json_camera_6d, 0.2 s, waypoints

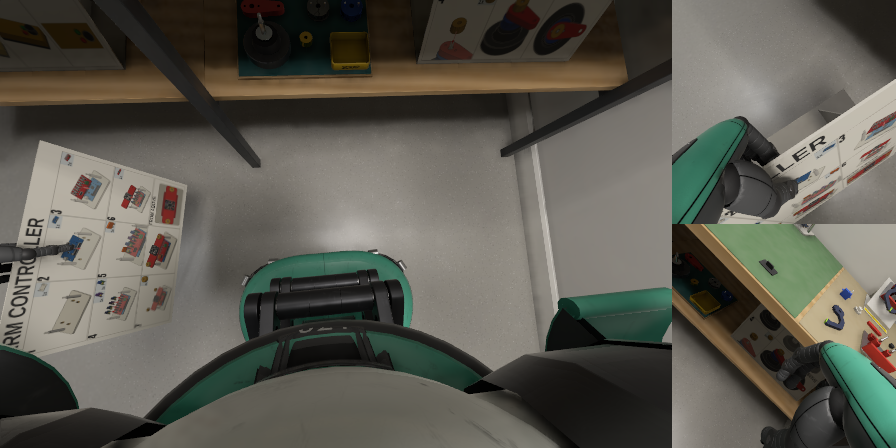R 435 -152 123, -5 9 99, -27 -96 7, 51, tips 15 14 124, 24 80 125, 7 80 125, -10 40 66, -21 39 59. L -573 50 468, 46 -11 88, 88 9 -46, 0, tips 15 -38 124, 17 -51 125, 5 -51 125, -12 -50 121, -27 -49 109. Base. Head -6 56. Camera 960, 5 -9 -99
{"right": {"position": [0.435, -0.152, 0.123], "rotation": [-0.963, 0.260, -0.071, -0.265, -0.961, 0.072], "gripper": 0.051, "thumb": [0.015, 0.014, 0.124], "index": [0.024, 0.080, 0.125], "middle": [0.007, 0.080, 0.125], "ring": [-0.010, 0.040, 0.066], "little": [-0.021, 0.039, 0.059]}, "left": {"position": [-0.573, 0.050, 0.468], "rotation": [0.031, -0.989, -0.142, 0.885, 0.094, -0.457], "gripper": 0.000, "thumb": [0.015, -0.038, 0.124], "index": [0.017, -0.051, 0.125], "middle": [0.005, -0.051, 0.125], "ring": [-0.012, -0.050, 0.121], "little": [-0.027, -0.049, 0.109]}, "base": [0.000, 0.000, 0.000], "head": [-0.101, 0.971]}

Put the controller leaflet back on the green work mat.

{"right": {"position": [0.435, -0.152, 0.123], "rotation": [-0.963, 0.260, -0.071, -0.265, -0.961, 0.072], "gripper": 0.051, "thumb": [0.014, 0.014, 0.124], "index": [0.024, 0.081, 0.125], "middle": [0.007, 0.080, 0.125], "ring": [-0.010, 0.040, 0.065], "little": [-0.022, 0.039, 0.059]}, "left": {"position": [-0.581, 0.066, 0.381], "rotation": [0.093, -0.986, -0.140, 0.869, 0.150, -0.472], "gripper": 0.000, "thumb": [0.018, -0.062, 0.114], "index": [0.020, -0.036, 0.119], "middle": [0.005, -0.044, 0.121], "ring": [-0.012, -0.049, 0.120], "little": [-0.026, -0.049, 0.109]}, "base": [0.000, 0.000, -0.001], "head": [-0.101, 0.970]}
